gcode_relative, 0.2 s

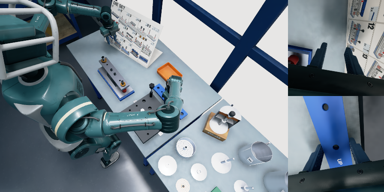R 519 -296 875, 0 0 -100, -99 11 0, 56. L 522 263 967, 0 0 -100, 99 -11 0, 40. Base. Camera 74 -529 1808, 33 34 -88, 73 -68 1

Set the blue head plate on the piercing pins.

T1 G91 G1 X-0.8 Y1.8 Z45.8 A0.2 B0.3 C0.8 S46.0
